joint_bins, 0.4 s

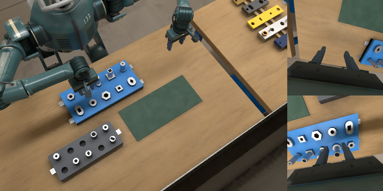R joints 112 32 -93 119 -70 88 -95, 342 -78 122, 0 0 -100, 1 -100 0, 42. L joints 114 79 -91 113 -76 109 -143, 360 379 157, 0 0 -100, 1 -100 0, 60. Torso joints 256. Base. Camera 882 -210 1253, -31 27 -91, 53 84 6

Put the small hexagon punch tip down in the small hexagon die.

119 116 121 69 118 135 80 98 128 128 128 128 128 128 128 138 128 128 128 128
